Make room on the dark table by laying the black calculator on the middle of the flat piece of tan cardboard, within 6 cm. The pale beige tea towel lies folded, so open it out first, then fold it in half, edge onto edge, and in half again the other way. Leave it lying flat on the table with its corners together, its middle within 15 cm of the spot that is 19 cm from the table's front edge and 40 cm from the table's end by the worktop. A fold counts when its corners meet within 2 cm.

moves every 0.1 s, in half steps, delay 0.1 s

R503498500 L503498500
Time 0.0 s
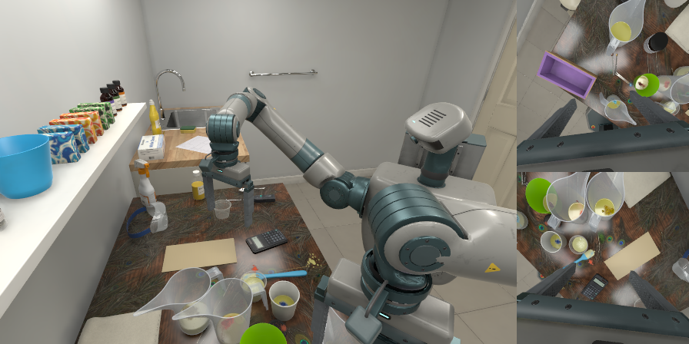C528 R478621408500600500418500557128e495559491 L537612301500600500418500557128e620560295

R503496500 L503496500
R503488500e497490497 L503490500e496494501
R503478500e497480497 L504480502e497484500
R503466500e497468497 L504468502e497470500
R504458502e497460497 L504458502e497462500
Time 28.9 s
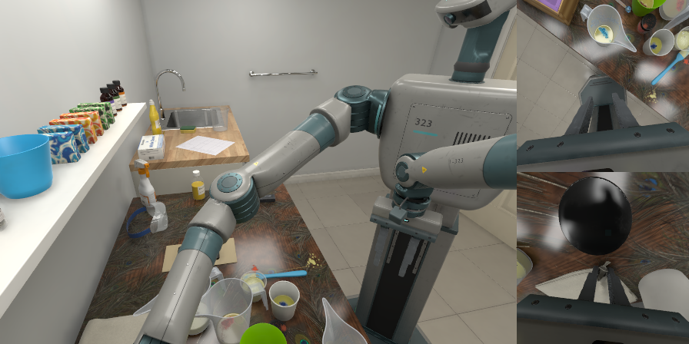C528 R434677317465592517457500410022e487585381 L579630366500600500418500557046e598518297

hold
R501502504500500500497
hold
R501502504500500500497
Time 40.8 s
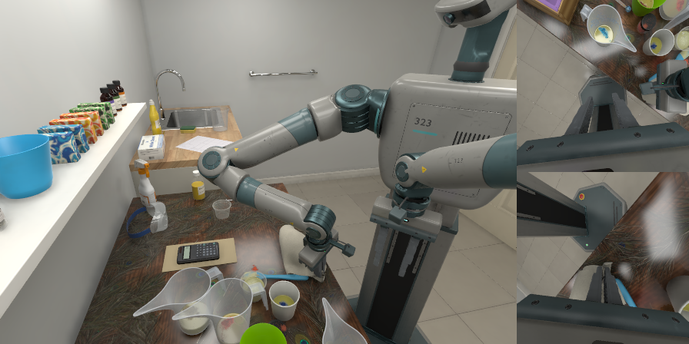C528 R548673401516596525430528435006e471592430 L579630366500600500418500557046e599518297

hold
hold
R503500500500500500522
R503500500
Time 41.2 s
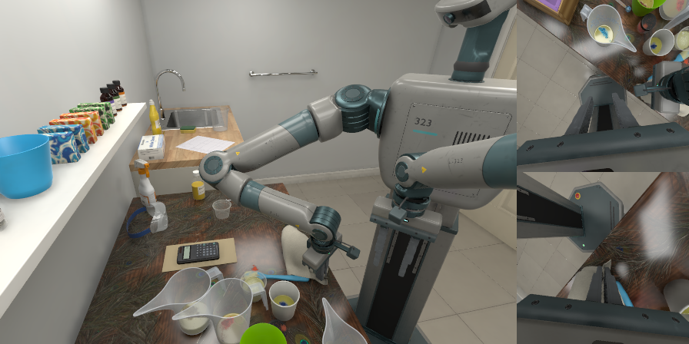C528 R550674399512597523429525434006e472593429 L579630366500600500418500557046e598518297

hold
hold
hold
hold
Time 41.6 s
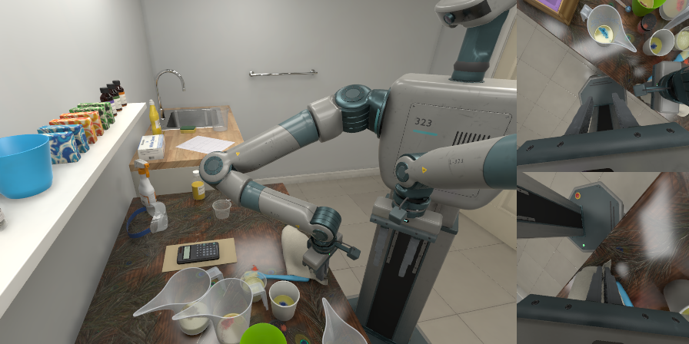C528 R550674399512597523429525434011e472593428 L579630366500600500418500557046e599518297

R501498502500500500528
hold
hold
R501482502505496496500
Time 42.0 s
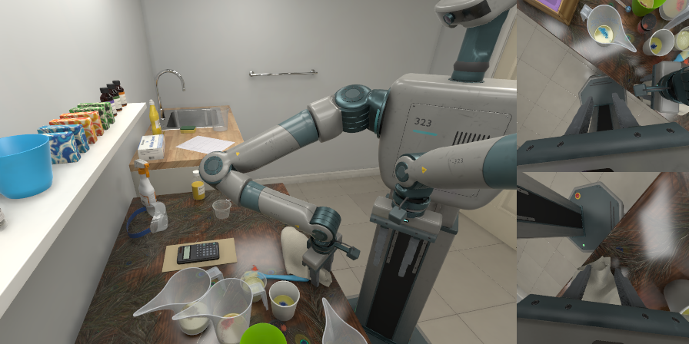C528 R550675399512597523429525434055e472593428 L579630366500600500418500557046e599518297

R500458500509488489500
R500446500511480485500
R502448499509472482500
R501464502504466483500
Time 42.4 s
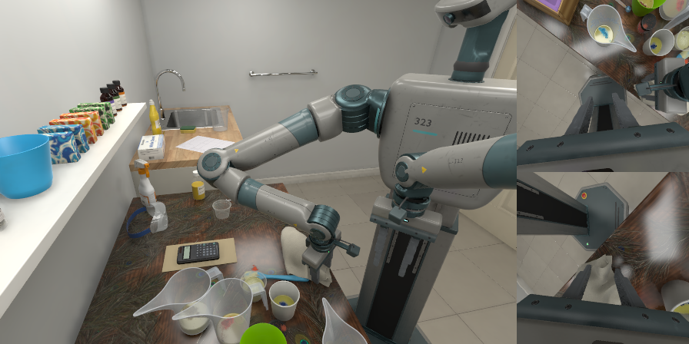C528 R549671399515595526432529432056e470590427 L579630366500600500418500557046e599518297

R498476501499462483497
R498486501496460483500
R500490503493458482500
R500490503493458482500
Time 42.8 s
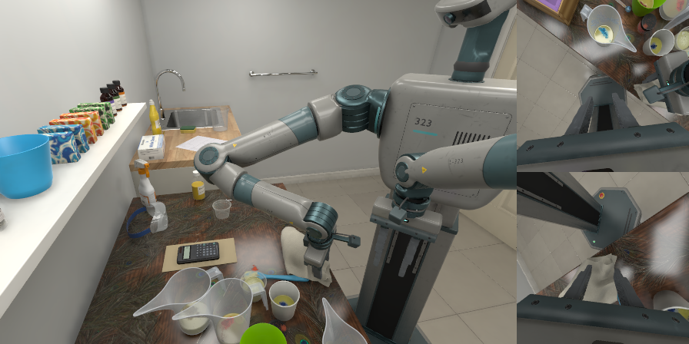C528 R549665399519593531451537421052e469586426 L579630366500600500418500557046e599518297

R500490503491458484500
R500490503493458482500
R500490503493458482500
R498490504493458482497e493482501
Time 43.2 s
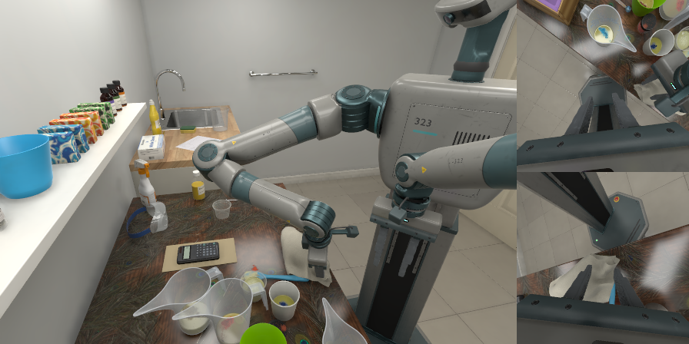C528 R548663400521592532480536409053e468584427 L579630366500600500418500557046e599518297

R498490504491458484500
R500490503493458482500
R500488503493460482500
R500490503493460482500
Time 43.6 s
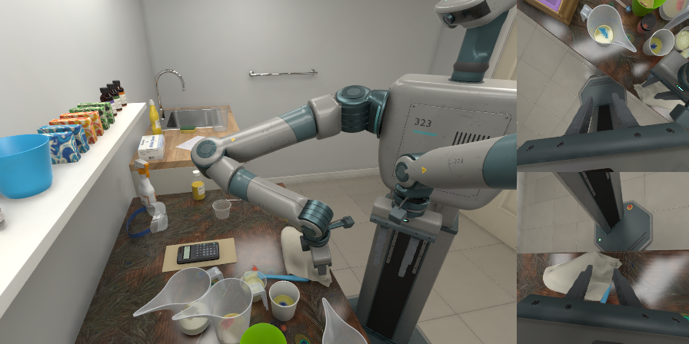C528 R548662400522592534504533406050e467581427 L579630366500600500418500557046e599518297

R498490504493458482500
R500490503493458482500
R498490501493458482497
R500490503493458482500
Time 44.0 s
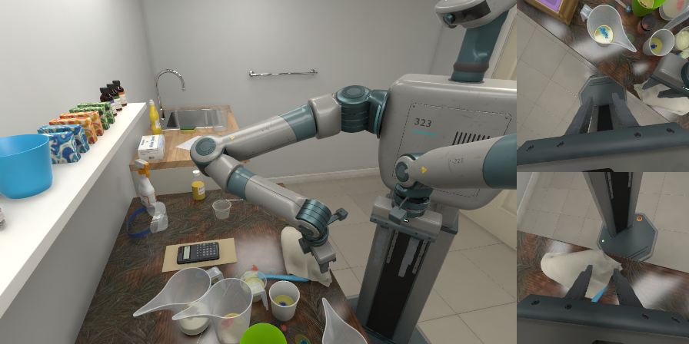C528 R547660401523590536535527410050e467580427 L579630366500600500418500557046e599518297

R498490504493458482500
R498490504491458484500
R498490504491460484500
R500490503494468487500
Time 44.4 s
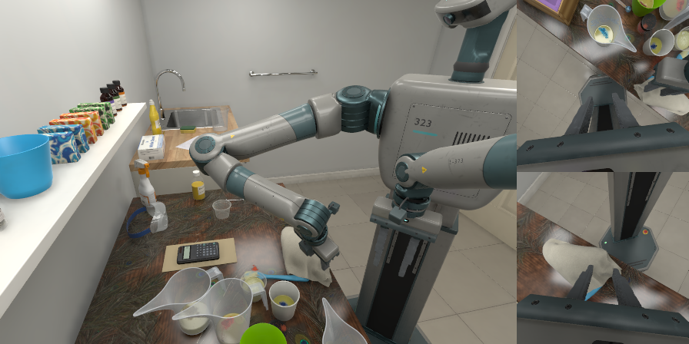C528 R547659401524590537556519419047e467579427 L579630366500600500418500557046e599518297

hold
hold
hold
R508514501496512501500
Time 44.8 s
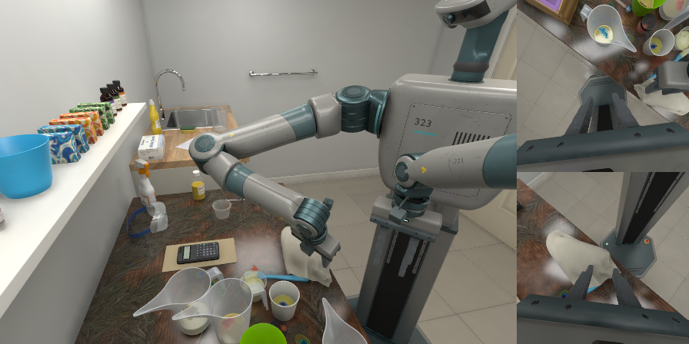C528 R546658401524589539570512430047e466578427 L579630366500600500418500557046e599518297

R514530501491526502500
R518542503488536502500
R518544503487536503500
R514542501485526504500
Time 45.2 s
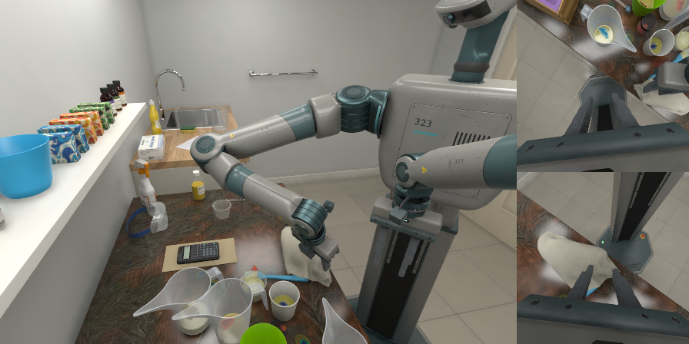C528 R548662401527591532561510422047e466580432 L579630366500600500418500557046e599518297

R510542499485514507500e505518525
R507542499485506510500
R506544500483502511500
R503542500483502511497
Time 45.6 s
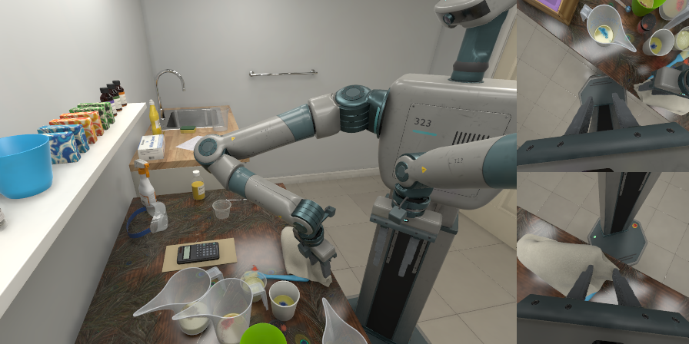C528 R549670401527594521551505414047e467584437 L579630366500600500418500557046e599518297

R503540500485502510509
R503526500
R503514500494500505500
hold
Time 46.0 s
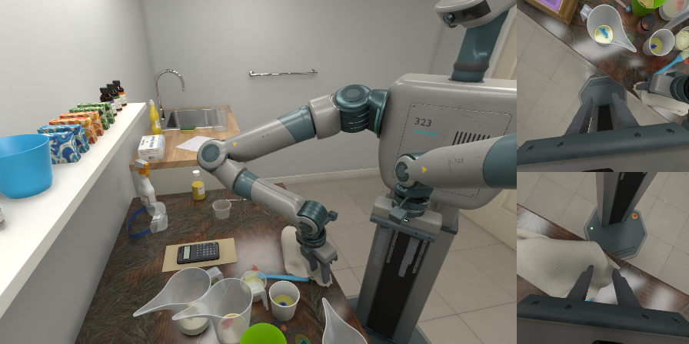C528 R549675401522597513550501414046e469588440 L579629366500600500418500557046e599518297

hold
R503510500499500498500
hold
hold
hold
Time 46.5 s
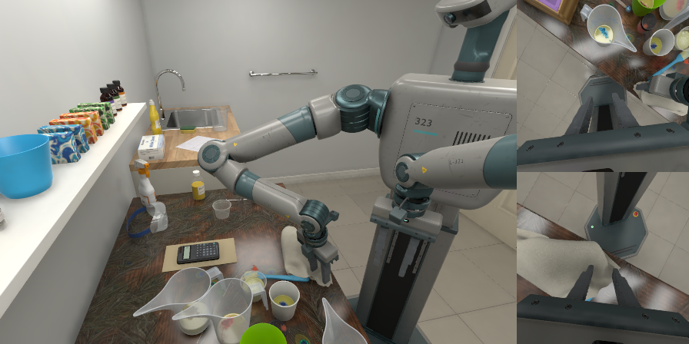C528 R550676401520597513551501414046e469589439 L579630366500600500418500557046e599518297

hold
R500510503497500497490
R498510507497500497490
R496510511499500498490
R495510512499500498490
R494510515499500498490
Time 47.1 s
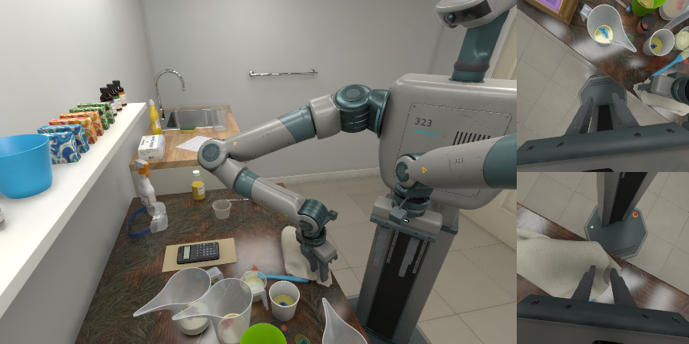C528 R549676402521597513550500414036e469588441 L579630366500600500418500557046e599518297

R496510514499500498490
R494510515502500499490
R496510514502500499491
R494510515502500499492
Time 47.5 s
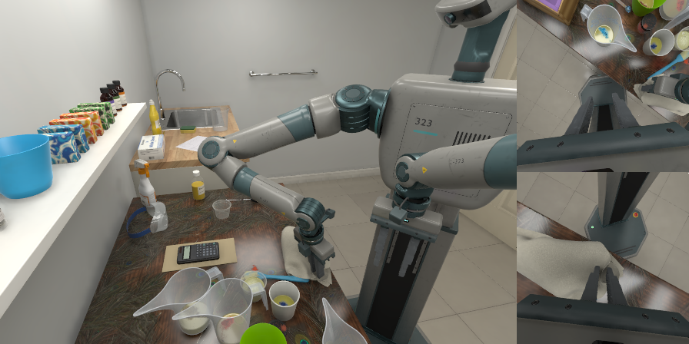C528 R548676404521597512551500414016e468587444 L579630366500600500418500557046e599518297

R496510517
R496510514502500499495
hold
hold
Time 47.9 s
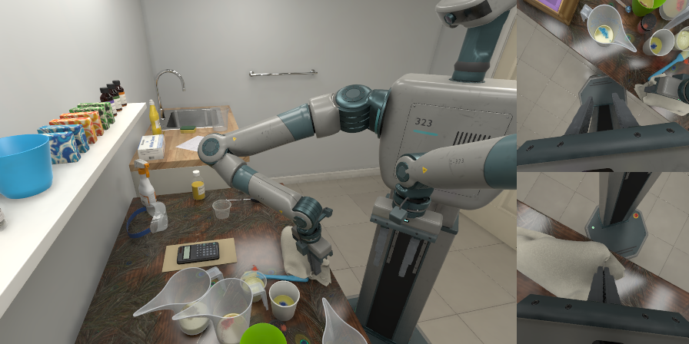C528 R547676405522597512551499414002e468586447 L579630366500600500418500557046e599518297

hold
R498486510513500497500
R495464512524498491500
R491444518531498487500
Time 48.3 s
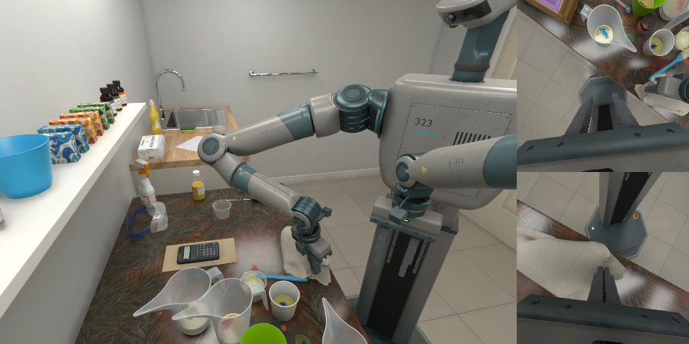C528 R547676405523597512551499414002e468585447 L579630366500600500418500557046e599518297

R490434522528498484500
R483438530510504481500
R477446538492508478500 L501502504500502500500
R469454550477514475500 L485520526500514500500
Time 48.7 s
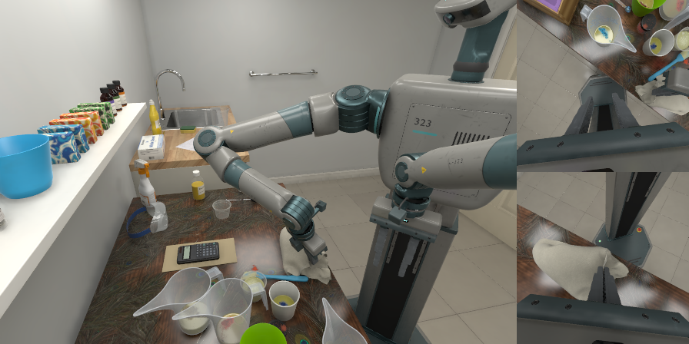C528 R544666409531591527551508415002e466578447 L579630366500600500418500557046e599518297

R465458558471516478500 L465540548500526500500
R462460561469518476500 L449556564500536500500
R461462559469516476500 L446562569500538500500
R461460556469516476500 L447564568498536501500e431574555
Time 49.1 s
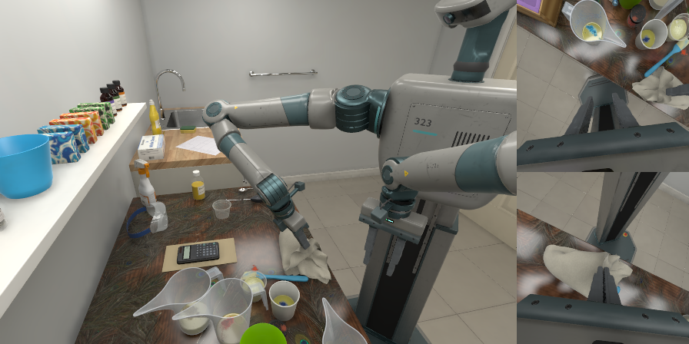C528 R538658419546588510544488411002e470564479 L574635372500600500425500567046e591523302

R464462554471514478500 L450566568500534503500e444608542
R477472538480510486500 L453566568500534503500e458644530
R489486517 L456562566501532502500e472656523
L469544547501522502500e484616519
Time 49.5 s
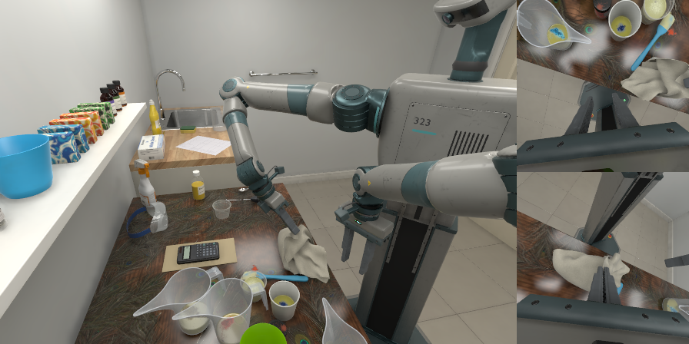C528 R531652428557582491533468411002e483551504 L564647384500600500442500581046e580540310

Le495564510
hold
hold
hold
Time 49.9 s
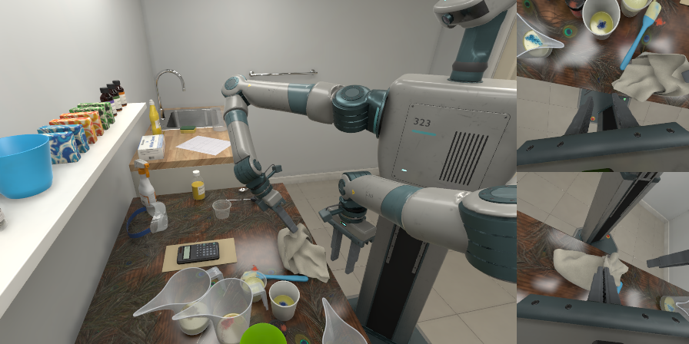C528 R531651428558581490532466412002e483550505 L560652390500600500450500586046e579555312

hold
hold
R503498500 L490516519503488495500e501550504
R503498500 L477534538508476488500e500582513
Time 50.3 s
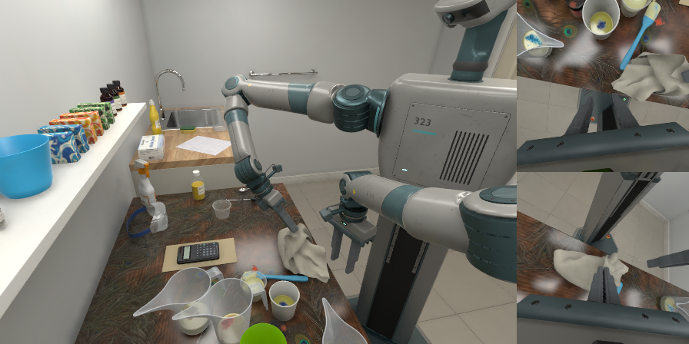C528 R531652428558581490532466412002e483550505 L560652390500600500450499586046e579555312

L469548553514468483500e498600525
L465548555516466481500e502600530
R503498500499502498500 L467548554516466481500e509606529
R503498500 L469548550514468483497e510598531
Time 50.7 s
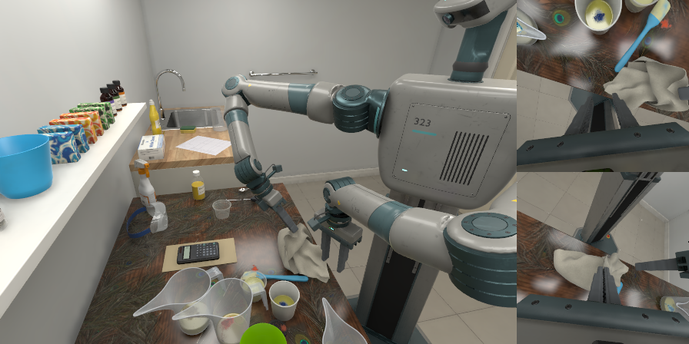C528 R531652428558581490532467412002e483550505 L555659397508599508437499577046e579570316

L477548541512474487500
L482546531509480492500
L488544520
L492544512e508546519
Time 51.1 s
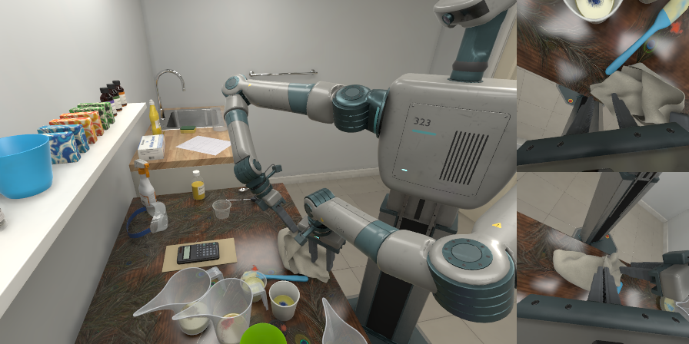C528 R531652428558581490531466411002e484550505 L550668405516597517424501566043e580584321

L498544507e515556518
L501542504e517554514
L503528500
hold
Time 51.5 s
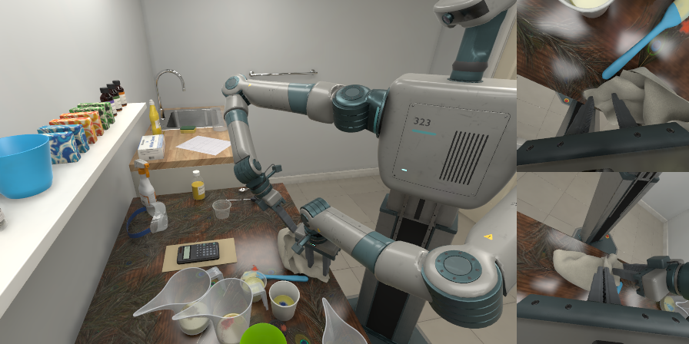C528 R531652428558581490531466411002e484550505 L549675407516597519423500564043e582593323

hold
hold
L500512500497500497492
L497512503497500497490
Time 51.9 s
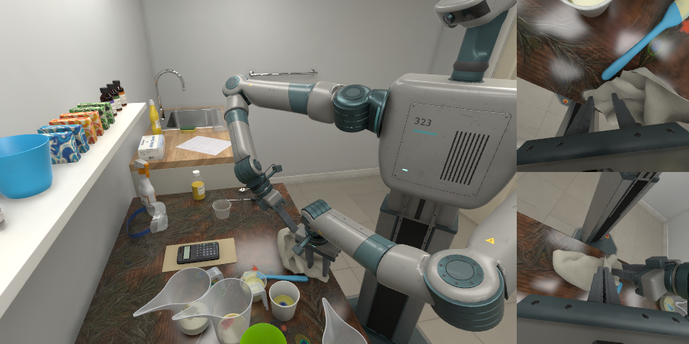C528 R531652428558581490531466411002e484550505 L549676407515597519423499564043e583594323

L497512505497500497490
L495512507497498500490
L496512508497500500492
L495512510498500501490
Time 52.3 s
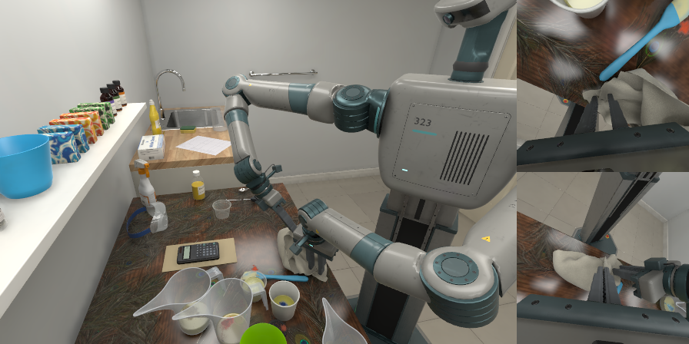C528 R531652428558581490531466411002e484550505 L548676407516597519423500564024e582594325

L494512508500500500491
L494512508500500500493
L494512508499500498494e499514517
L494512508e501520517
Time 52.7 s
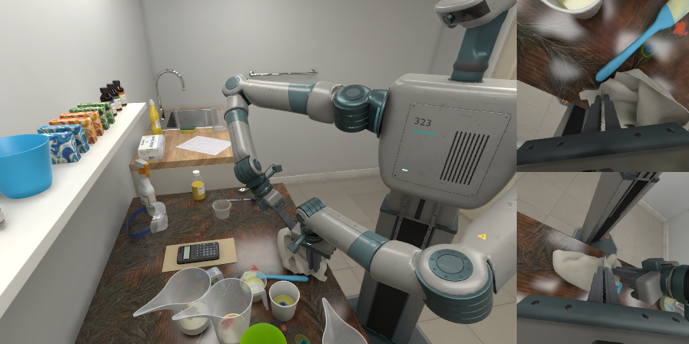C528 R531652428558581490531466411002e484550505 L546676409515597519423500564008e581594326

Le503518513
hold
hold
hold
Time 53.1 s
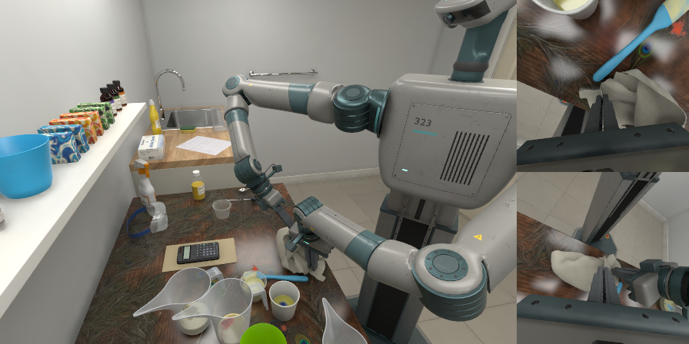C528 R531651428558581490531466411002e484550505 L545676410516597518423501564004e581596328

L500492497500500506500
L498470491499502508500
L496452485499502511500
L497438484498504513500
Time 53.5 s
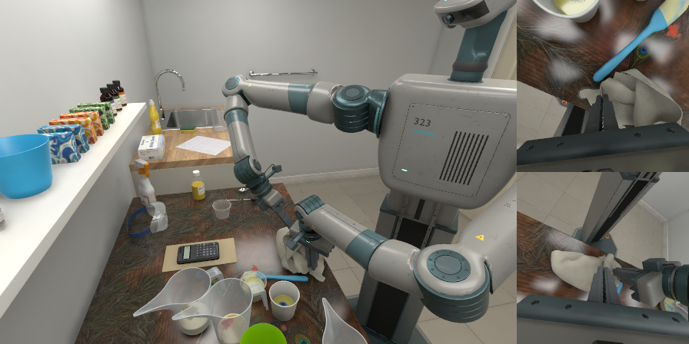C528 R531652428558581490531466411002e484550505 L544673409513598518423499564003e581595327

L499436483498502513500
L498440486498504513500
L499458490
hold
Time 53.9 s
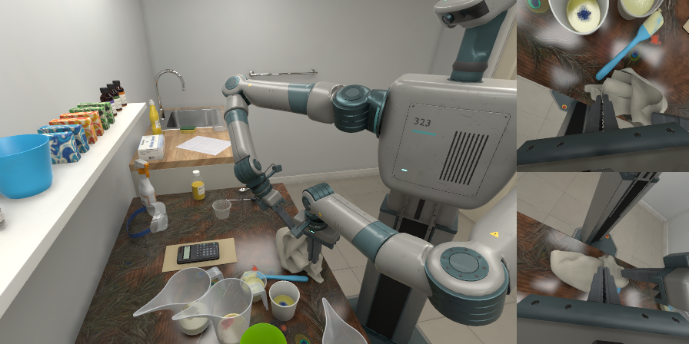C528 R531651428558581490531466411002e484550505 L544663406506598516425494566003e581589322

hold
hold
hold
L507516505502498496500
L509536508501498492500
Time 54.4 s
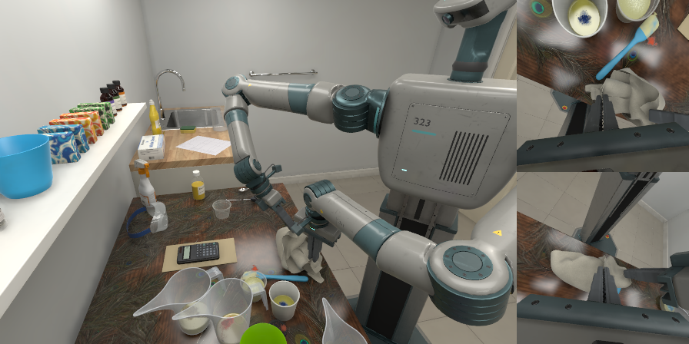C528 R531651428558581490531466411002e484550505 L544662406506599516425494566003e581587321

L512550511501496489500
L513554512501498489500
L513552512502496490500
L515550511502498490512
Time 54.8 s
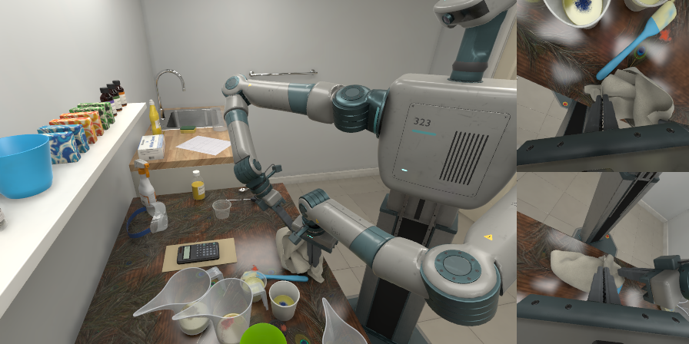C528 R531651428558581490532466411002e484550505 L545669407511598517424498565003e581592324

L515534503
L517518496500498497525e506506498
L519504489
L520504486500500500516
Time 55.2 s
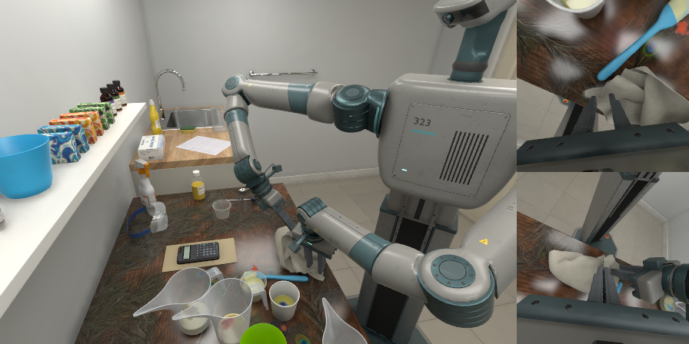C528 R531651428558581490531466411002e484550505 L547675408515597518423500564030e583596326

L520504486
L520500486
L520478486499500498497
L520454483497502500500
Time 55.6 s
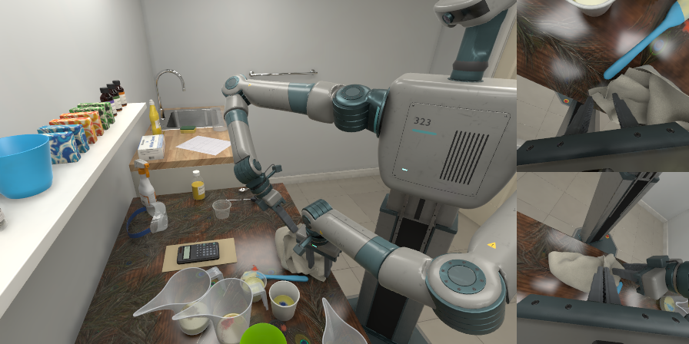C528 R531652428558581490531466411002e484550505 L550675406515597519423500564046e584596323

L524434472494508505500
L532426457489516509500
L542422438484524516500
L547426432481528518500
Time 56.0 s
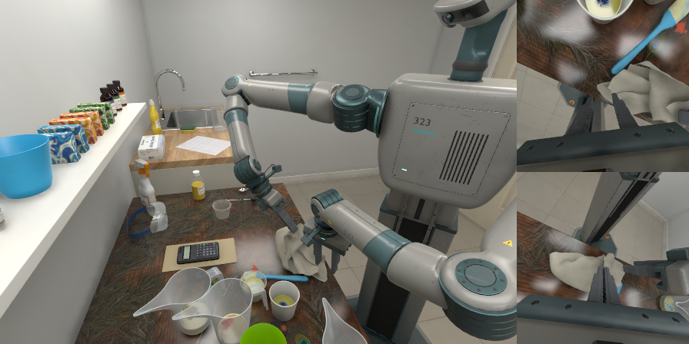C528 R531652428558581490531466411002e484550505 L554665400513598514427500568043e585590317

L537448448485522513503e500440463
L521474475
hold
hold
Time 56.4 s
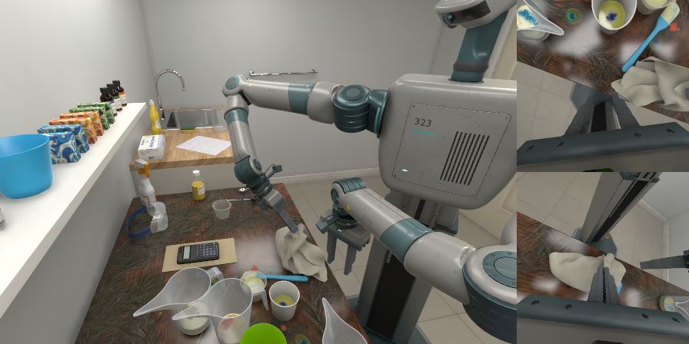C528 R531651428558581490532466411002e484550505 L560657392506600505435500576046e585580310

L503498500
hold
hold
hold
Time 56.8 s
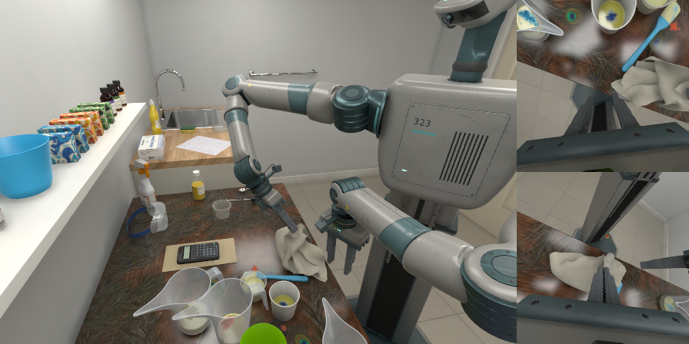C528 R531652428558581490531466411002e484550505 L559657392507600505435501576046e585580310

hold
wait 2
L478514521503486500487
L452528543504470499475
L434542558506458498500
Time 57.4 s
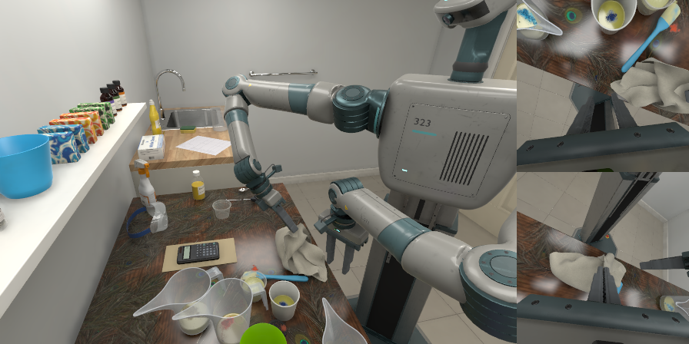C528 R531651428558581490531466411002e484550505 L558658394507600506432500573026e585580311

L431542558505456496492
L440544550506462498500
L453544540504468499500
L469546526
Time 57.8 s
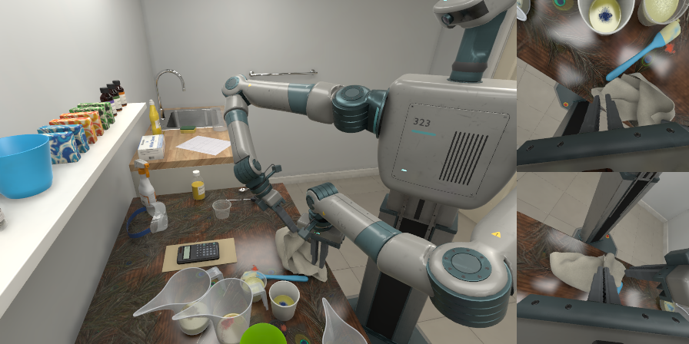C528 R531652428558581490531466411002e484550505 L547664403508599510418501557013e581588321

L482546515501490502500e498524525
L492548506
L498544501501500502507
L504532499
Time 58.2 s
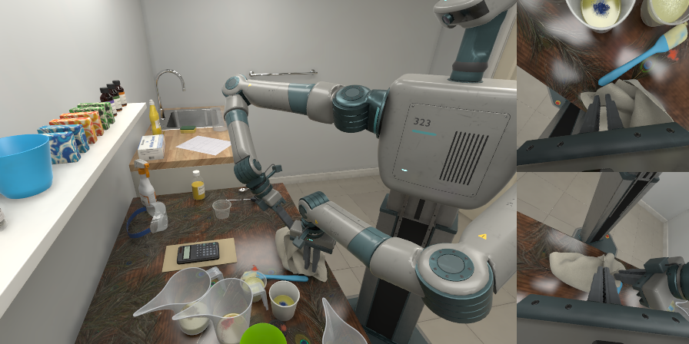C528 R531651428558581490532466411002e484550505 L542674406507599512413500549016e581593326

L509514498501500502506
L510506494
L510506494498500501507
L510506494
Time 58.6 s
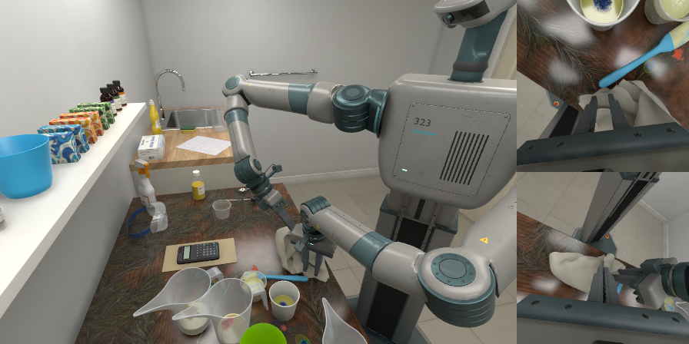C528 R531652428558581490531466411002e484550505 L543676406506599513413499549033e582596325

L512506495499500498507
L513506494
L513506494
hold
